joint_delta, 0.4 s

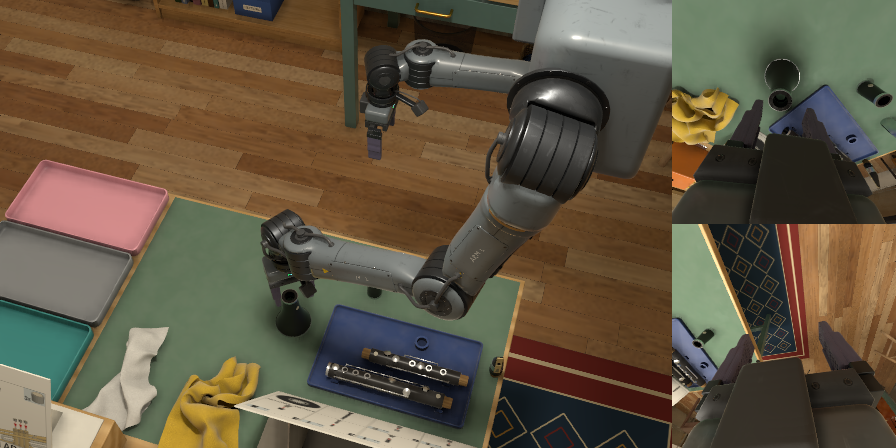R joints -7 0 1 97 -23 -90 23, 386 -219 210, 0 0 -100, 0 -100 0, 94. L joints 11 4 -14 66 -23 -76 -19, 458 176 133, -2 2 -100, -81 -58 0, 58. Torso joints 744. Base. Camera 53 967 1592, 21 -55 -81, -95 -31 -4

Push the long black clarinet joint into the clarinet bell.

R499500499500500500501500 L392503535643546395592486
